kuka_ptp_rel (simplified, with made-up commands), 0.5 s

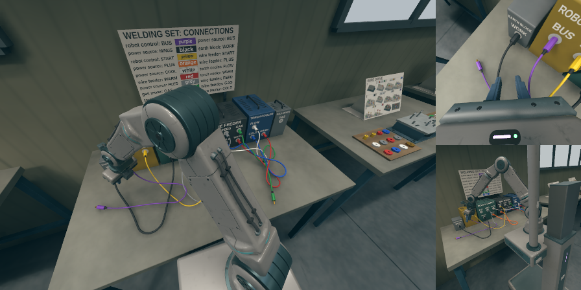R joints -34 27 9 105 -6 21 1, 499 396 133, 32 33 -89, 72 -70 1, 29. Torso joints 513. Base. Camera 3 126 681, 71 -21 -67, -29 -96 0

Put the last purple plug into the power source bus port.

PTP_REL {A1 -2.97, A2 11.31, A3 6.12, A4 -10.64, A5 -2.66, A6 2.40, A7 -7.46}
